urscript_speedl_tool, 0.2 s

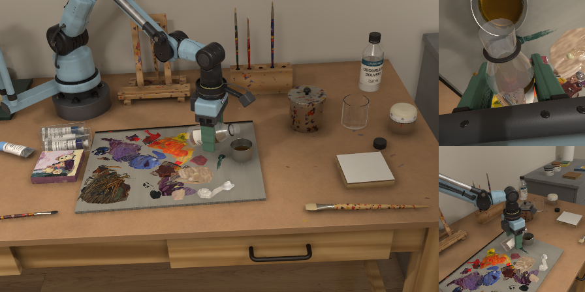R -55 705 1026, -4 100 1, -29 0 -96, 51. Camera 753, -3 58 82, 100 6 0

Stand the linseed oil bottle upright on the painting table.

speedl(in_tool([0.001, 0.002, -0.015, -0.01, 0.17, 0.00]), a=5)
rq_move(129)
